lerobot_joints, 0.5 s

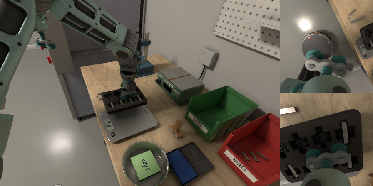R joints 131 -12 -33 100 -38 -32 -36, 549 -327 73, 0 0 -100, 68 -73 0, 0. L joints 152 -7 55 88 45 -62 11, 457 -46 290, 0 0 -100, 0 -100 0, 40. Torso joints 674. Camera 84 -516 501, 75 22 -63, 32 -95 5
{"right_j1.pos": 130.5, "right_j2.pos": -11.6, "right_j3.pos": -33.2, "right_j4.pos": 99.6, "right_j5.pos": -38.3, "right_j6.pos": -32.1, "right_j7.pos": -35.6, "right_grip.pos": 0, "left_j1.pos": 151.5, "left_j2.pos": -6.8, "left_j3.pos": 54.8, "left_j4.pos": 88.2, "left_j5.pos": 44.8, "left_j6.pos": -62.1, "left_j7.pos": 11.4, "left_grip.pos": 100, "t1.pos": 673.7}

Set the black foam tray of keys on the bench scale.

{"right_j1.pos": 131.1, "right_j2.pos": -8.9, "right_j3.pos": -39.1, "right_j4.pos": 106.5, "right_j5.pos": -38.9, "right_j6.pos": -28.2, "right_j7.pos": -46.7, "right_grip.pos": 0, "left_j1.pos": 151.5, "left_j2.pos": -6.8, "left_j3.pos": 54.8, "left_j4.pos": 88.2, "left_j5.pos": 44.8, "left_j6.pos": -62.1, "left_j7.pos": 11.4, "left_grip.pos": 100, "t1.pos": 673.7}
